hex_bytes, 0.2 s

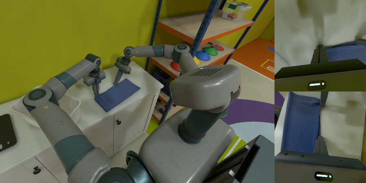R -73 720 801, -32 90 -30, -69 -1 72, 0. L -188 717 675, 0 100 0, 68 0 73, 4. Camera 739, 9 70 71, 99 -13 0

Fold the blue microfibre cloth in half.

800800800800800800FFF7957FB76B8008007E4F2F
